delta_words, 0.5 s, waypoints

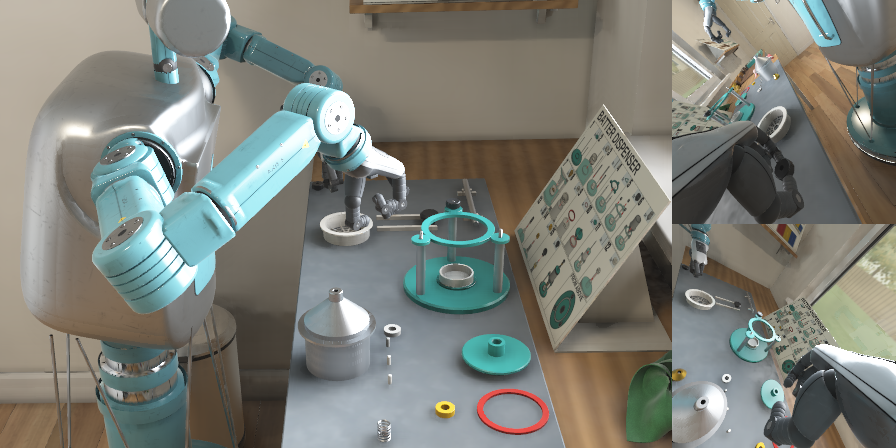R 39 592 1182, 0 100 0, 78 0 62, 13, tips 17 27 106, 17 67 108, 6 43 74. L -34 817 1804, 0 100 1, -23 -1 97, 9, tips 18 -29 107, 18 -63 108, 7 -44 65. Base. Camera 865, -1 45 89, 100 3 0

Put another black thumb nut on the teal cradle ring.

R right 0 close 1t500500500i500500500m500500500 L right 12 up 26 near 27 ccw 3 close 9t500497498i501507497m500499498 B500500500
